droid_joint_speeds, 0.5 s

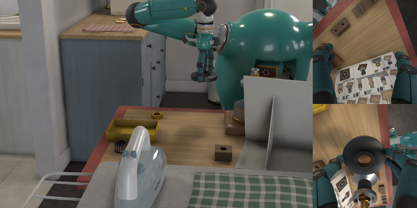R joints -34 111 90 127 119 -98 -103, 334 -308 176, 0 0 -100, -93 36 0, 84, tips 0 -52 145, 12 48 146, -12 49 146. L joints 142 69 -84 101 -62 97 106, 479 151 223, 0 0 -100, 75 67 0, 126, tips 0 75 145, 12 -74 147, -12 -74 147. Torso joints 354. Camera 1777 -532 610, -93 4 -35, 4 100 0

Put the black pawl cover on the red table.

[-0.29, -0.42, -0.20, 0.29, -0.35, 0.28, -0.26, 0.45, 0.000, 0.000, 0.000, 0.000, 0.000, 0.000, 0.000, 0.000, 0.000, 0.00, 0.00, 0.00, 0.00, 0.00, 0.00, 0.00, 0.00, 0.000, 0.000, 0.000, 0.000, 0.000, 0.000, 0.000, 0.000, 0.000, -0.001]
